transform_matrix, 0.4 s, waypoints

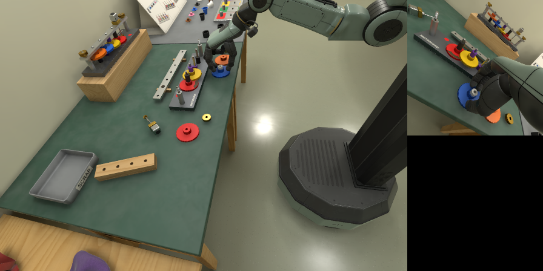R 593 -15 847, 6 0 -100, 100 -2 6, 35, tips 19 26 148, 31 80 150, 8 80 150, -14 49 79. Base. Camera 450 665 1310, 24 -58 -78, -97 -20 -15
matrix: 0.019 0.998 0.057 0.593 1.000 -0.019 -0.001 -0.015 0.000 0.057 -0.998 0.847; gripper: 0.035; thumb: 0.019 0.026 0.148; index: 0.031 0.080 0.150; middle: 0.008 0.080 0.150; ring: -0.014 0.049 0.079
base: 0.000 0.000 0.000

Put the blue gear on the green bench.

matrix: 0.018 0.998 0.057 0.595 1.000 -0.018 -0.001 -0.015 0.000 0.057 -0.998 0.862; gripper: 0.032; thumb: 0.019 0.029 0.149; middle: 0.008 0.081 0.150; ring: -0.014 0.049 0.080
